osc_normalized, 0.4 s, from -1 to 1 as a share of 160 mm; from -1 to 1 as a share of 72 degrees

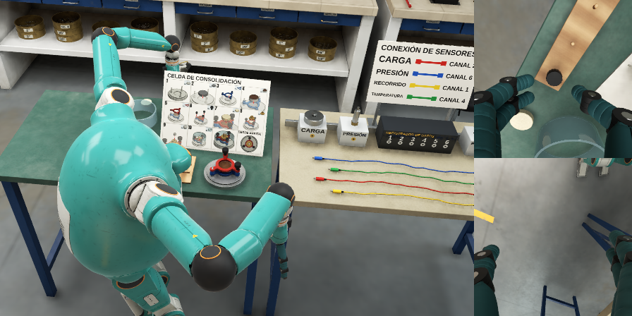R 297 -383 162, 0 0 -100, 0 100 0, 126, tips 0 -75 146, 12 74 147, -12 74 147. L 346 617 77, 0 0 -100, 0 -100 0, 44, tips 0 31 146, 12 -30 146, -12 -30 146. Base. Camera -185 -1083 1260, 34 67 -66, 91 -42 4

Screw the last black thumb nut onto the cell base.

[0.000, 0.000, 0.000, 0.000, 0.000, 0.000, -1.00, 0.000, 0.000, 0.000, 0.000, 0.000, 0.000, 0.000, 0.000, 0.000, 0.000, 0.004, -0.018, 0.000, 0.000, 0.000, 0.29, 0.000, 0.000, 0.000, 0.000, 0.000, 0.000, 0.000, 0.000, 0.000, 0.000, 0.000, 0.000]
